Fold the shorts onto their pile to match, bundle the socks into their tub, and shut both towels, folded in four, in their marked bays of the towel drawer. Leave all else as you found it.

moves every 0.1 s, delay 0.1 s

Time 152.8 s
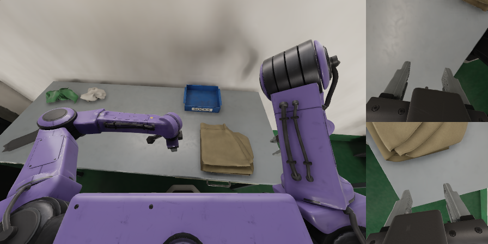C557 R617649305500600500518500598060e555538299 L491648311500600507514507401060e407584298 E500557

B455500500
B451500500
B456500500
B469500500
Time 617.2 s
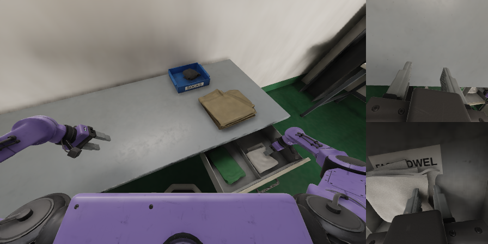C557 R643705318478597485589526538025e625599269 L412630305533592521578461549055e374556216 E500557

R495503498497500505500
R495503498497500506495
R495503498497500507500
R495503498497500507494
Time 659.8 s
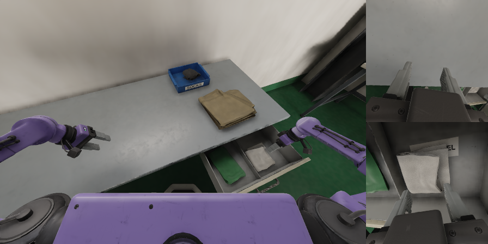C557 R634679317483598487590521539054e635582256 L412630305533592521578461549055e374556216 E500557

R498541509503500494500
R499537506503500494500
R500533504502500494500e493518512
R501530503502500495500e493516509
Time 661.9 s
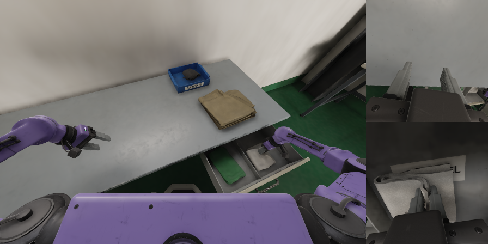C557 R632703320490599489591514539014e630592264 L412630305533592521578461549055e374556216 E500557

hold
hold
hold
R499501500500500500493
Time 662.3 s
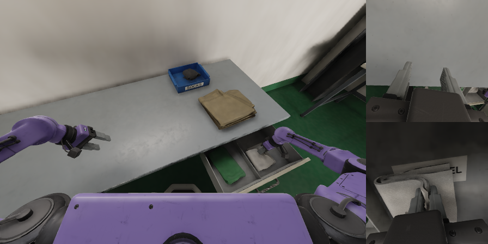C557 R631703320490599490591513539014e630592264 L412630305533592521578461549055e374556216 E500557

R499501500499500500493
R500501500
R500501500
hold
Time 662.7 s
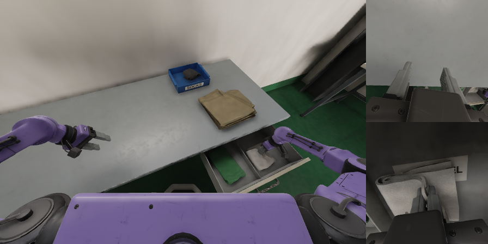C557 R631702320490599489591514539008e630592264 L412630305533592521578461549055e374556216 E500557

hold
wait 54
R502497500502499497500
R503492501503499493500
R504488501504499490500
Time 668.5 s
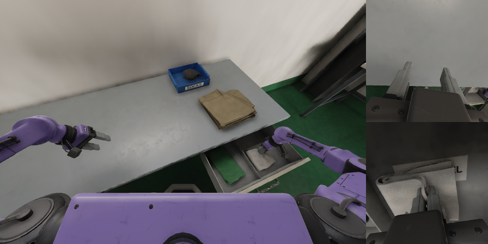C557 R632701320493599491591511540008e631590263 L412630305533592521578461550055e374556216 E500557

R504486501505500489500
R503486501506499488500
R502487502506499487500
R502488501506499485500
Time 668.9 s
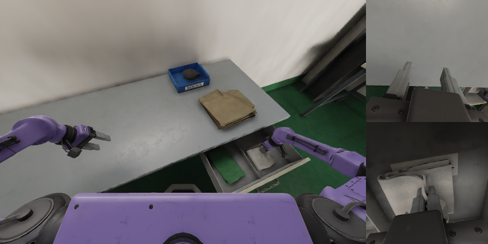C557 R633697320506600497591496541008e633586259 L412630305533592521578461550055e374556216 E500557

R501489502506499485500
R500490501506499485500
R499492500506499486500
R500494500505500489500
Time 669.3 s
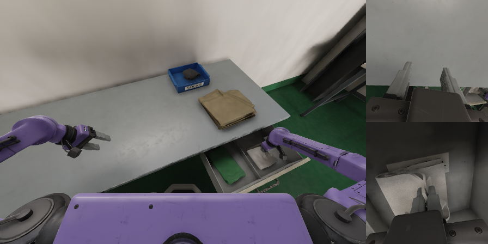C557 R633694320523597503589478541008e634584257 L412630305533592521578461550055e374556216 E500557

R500496501503500494500
hold
R500500500
hold
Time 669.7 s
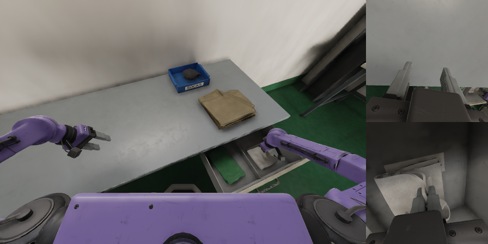C557 R633693320527596506587473540008e634584256 L412630305533592521578461550055e374556216 E500557

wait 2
R502504501502500494500
R504509502505499489500
R505513502506499485500
R505514502507499486500
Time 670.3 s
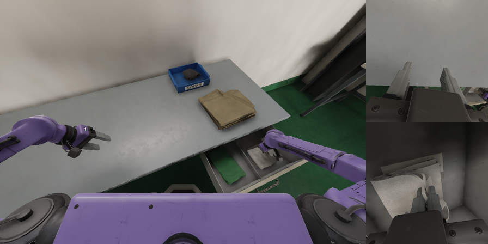C557 R634696321536593509584463539008e633585258 L412630305533592521578461550055e374556216 E500557

R503515502505499488500
R502514501504499491500
R500513500
R500511499501500498506
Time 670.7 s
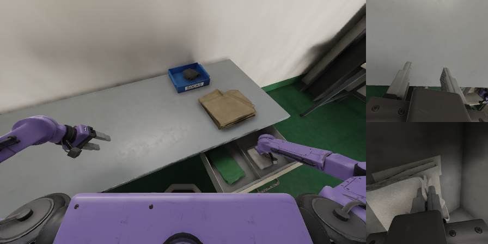C557 R635701321546588514579452538008e632589261 L412630305533592521578461550055e374556216 E500557

R501507500499500502500
R503503501498501505509
R504501502496501510500
R505500502494501514510
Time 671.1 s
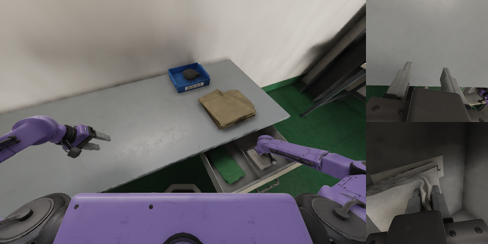C557 R636702322542590512581456538022e632589262 L412630305533592521578461549055e374556216 E500557

R507499503493501517500
R508499503492501519511e501499498
R509498504492501519500
R508496503492501520508
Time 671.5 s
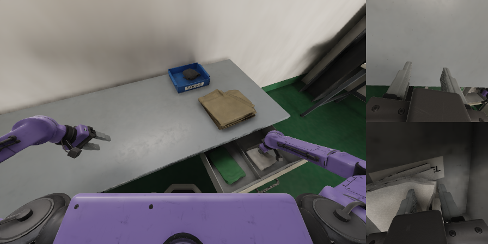C557 R638701322524597503588477540042e632588261 L412630305533592521578461549055e374556216 E500557

R507492504493501519500
R505487504493501518504
R503481502494501516500
R501475499494501515504
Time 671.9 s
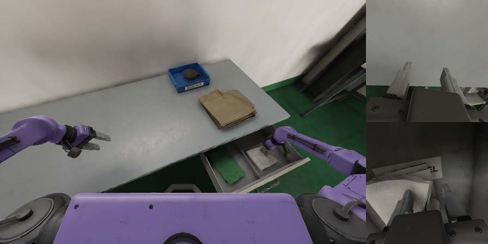C557 R639698323504600495592499540054e631588262 L412630305533592521578461550055e374556216 E500557

R499465494495501514500
R496457491495500513500
R493450486495500511500
R491449484496500509500
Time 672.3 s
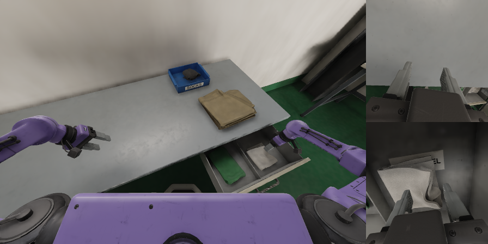C557 R639685321489599489591514540058e634583258 L412630305533592521578461550055e374556216 E500557

R493462487497500506500
R496479492
hold
hold
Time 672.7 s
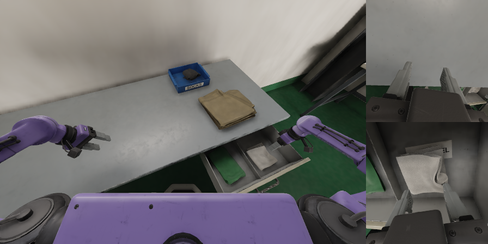C557 R637675318484598487590520539058e635579253 L412630305533592521578461549055e374556216 E500557

hold
hold
R500515506501500497496
R501531511502500494492
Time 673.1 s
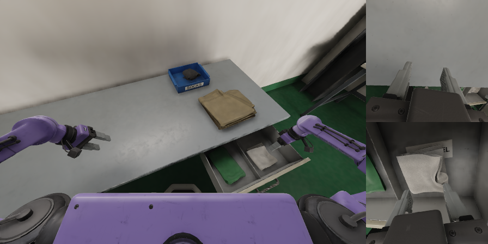C557 R637676318484598487590520539055e635580254 L412630305533592521578461549055e374556216 E500557

R501541514503500492500
R501542513504500491496
R501538510504500492500e493517514
R501535505504499493497
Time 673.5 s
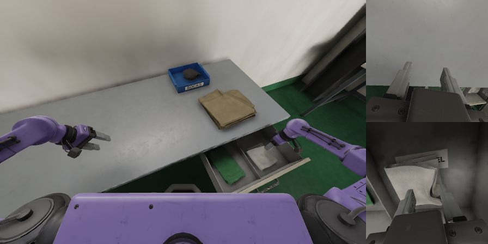C557 R637689322493599490591510540046e633585260 L412630305533592521578461550055e374556216 E500557

R502530503503499494500
R501527501503499495500
R501523500
R500518500501500498500
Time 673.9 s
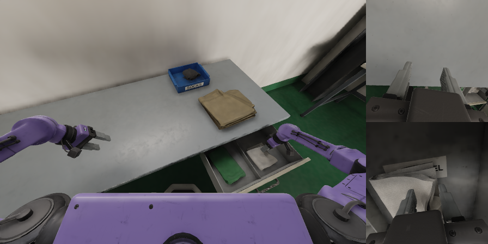C557 R638699323498600493591504541043e631589263 L412630305533592521578461550055e374556216 E500557

R500512500
R500506500500500500503
hold
R500500500500500500496
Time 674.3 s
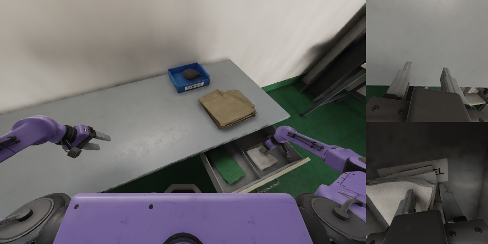C557 R638702323499600493591504541046e630591264 L412630305533592521578461550055e374556216 E500557

hold
hold
hold
hold
R500500500500500500490
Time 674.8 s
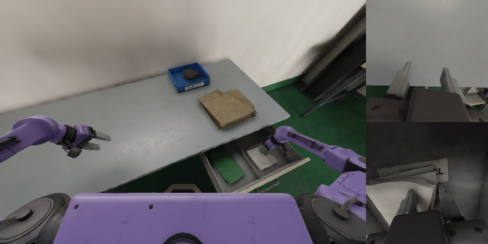C557 R638702323499600493591503541042e630590264 L412630305533592521578461549055e374556216 E500557

R499500499500500500479
hold
R499500499500500500490
R499500499
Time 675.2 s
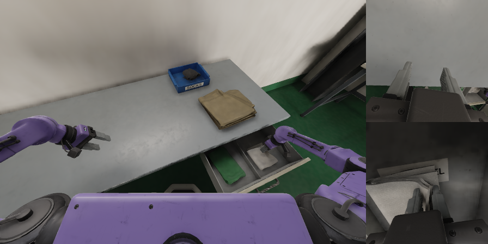C557 R638702323499600493591503541012e630590264 L412630305533592521578461550055e374556216 E500557

R499500500500500500497
R499501500
hold
R500501500500500500495
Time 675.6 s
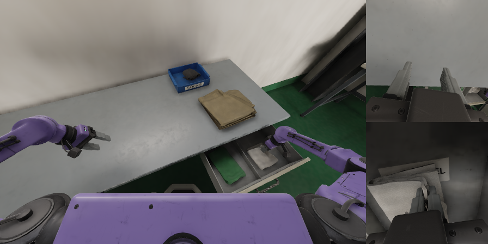C557 R637701322499600493591503541010e630590264 L412630305533592521578461549055e374556216 E500557

R500501500500500500495
hold
hold
R500497500501500498500
R499492499502500495500
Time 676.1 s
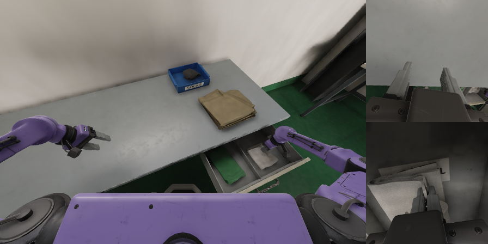C557 R637701322499600494591503540008e630590264 L412630305533592521578461549055e374556216 E500557

R499488499503500493500
R498487498503500493500
R497487498503500493500
R496487498503499494500
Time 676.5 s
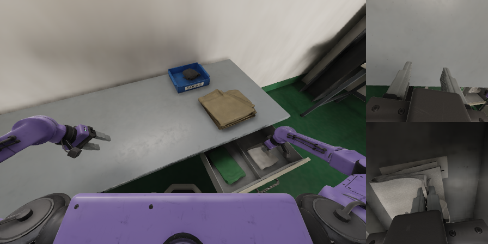C557 R637698322507600497591495540007e632587261 L412630305533592521578461550055e374556216 E500557

R496487498502499494500
R495487498502499494500
R496491498502500495500
hold
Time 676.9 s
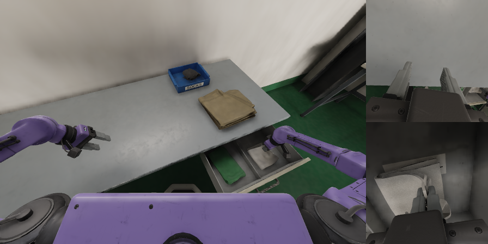C557 R635694321513599500590488541007e634584258 L412630305533592521578461550055e374556216 E500557

hold
hold
hold
hold
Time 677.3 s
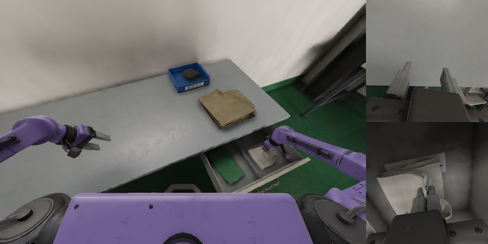C557 R635693321515599501590486540007e634584257 L412630305533592521578461550055e374556216 E500557

R501499501500500500527
R503498501500500500540
R504496502499500501540
R505494502498500504516
R504487501496500508500
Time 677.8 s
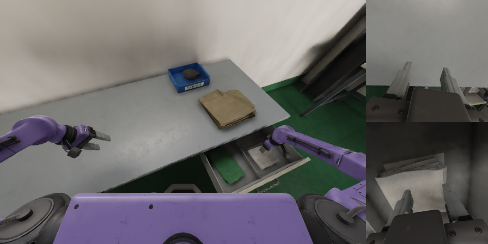C557 R636692322514599500590487541062e634583257 L412630305533592521578461550055e374556216 E500557

R502480499495501513500
R502469494494501515500
R501461491493501517500
R503457487493501517500
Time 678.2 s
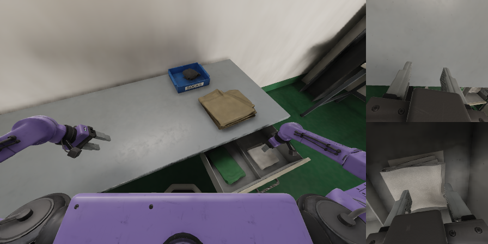C557 R637685321501600494592501540062e635581255 L412630305533592521578461550055e374556216 E500557

R504458486493501517500
R503470489495500512500
hold
R501494498
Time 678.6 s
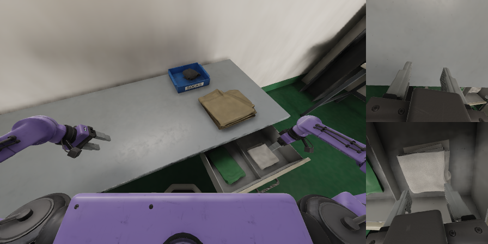C557 R638672317484598488590519539062e636578251 L412630305533592521578461549055e374556216 E500557

hold
hold
hold
R498493493504507501503
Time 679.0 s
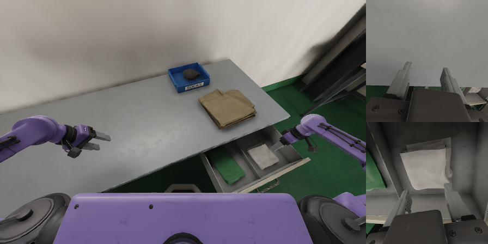C557 R638672317483598487590520539062e636578251 L412630305533592521578461549055e374556216 E500557

R496486486507513501496
R495481480510518502500
R494480477512519502500e501479450
R494481477512519502500e498478450
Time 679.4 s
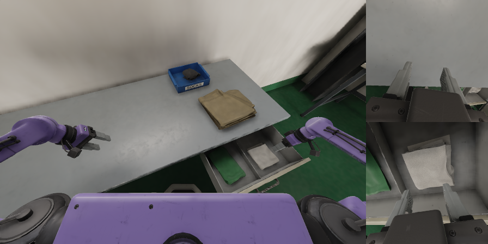C557 R637668312481598497594519528058e637573239 L412630305533592521578461550055e374556216 E500557

R495482478512519502496e495479453
R495484478512519502500e492480454
R496486478512519502500
R496488477512520502500
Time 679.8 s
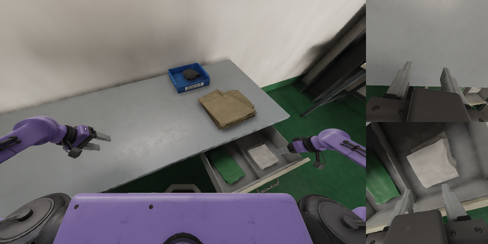C557 R635662305481597515598518509054e635566223 L412630305533592521578461550055e374556216 E500557

R495491476512519503497
R494494476511519505507
R493497476510518508500
R493499474509517511500
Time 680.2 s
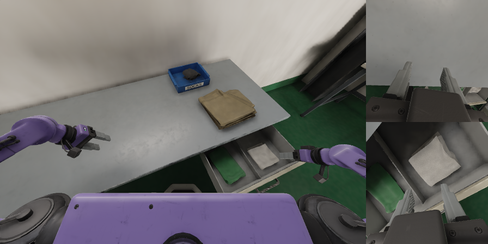C557 R634659298483593532597522490051e630561209 L412630305533592521578461549055e374556216 E500557

R493500473508516513500
R493501473508515514500
R492502473508515515497
R493503472509515515500
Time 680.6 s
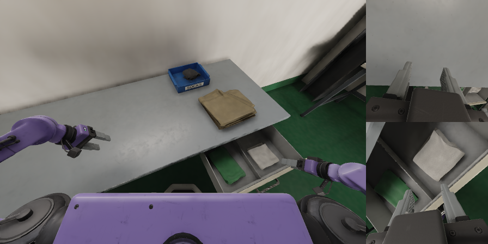C557 R631658290477587544590537475050e624563198 L412630305533592521578461550055e374556216 E500557

R493504472509515515500
R494505472509515515500e474517469
R494506473508515515500e476512474
R494507474508515516500e478509478
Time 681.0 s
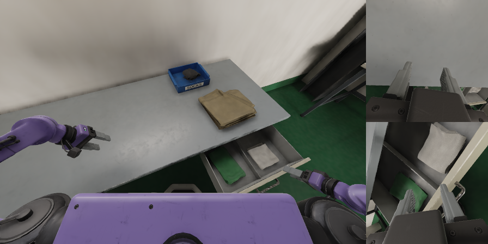C557 R630659281472577557576554465048e615568187 L412630305533592521578461549055e374556216 E500557

R493507475508515515496e479508481
R494508477508515515500e484505486
R495509479508515515500e490503492
R496511481508514515500e495502496
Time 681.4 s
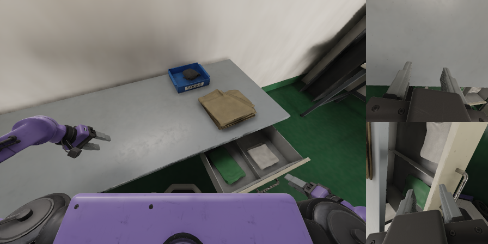C557 R628662273470566569559570459044e610570182 L412631305533592521578461549055e374556216 E500557

R496513483508512515500e498507498
R495519484507510515500e504511503
R494527485506507515497e509518508 Le500502500
R494537486505505514507e514526513
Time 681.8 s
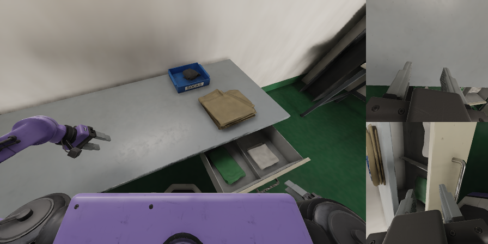C557 R627666267469554578540582458044e610573182 L412630305533592521578461549055e374556216 E500557

R495544487504504514500e517533518
R495550488504504514500e519539524
R495550489504504513500e519541528
R497537493503503509500e513530522
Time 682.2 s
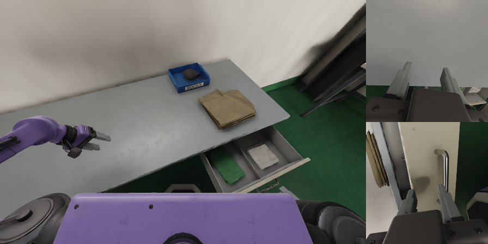C557 R625681262465544583523590462041e616586189 L412630305533592521578461549055e374557216 E500557

R499520496501502505503e508516513
hold
R499501499499500500496
hold
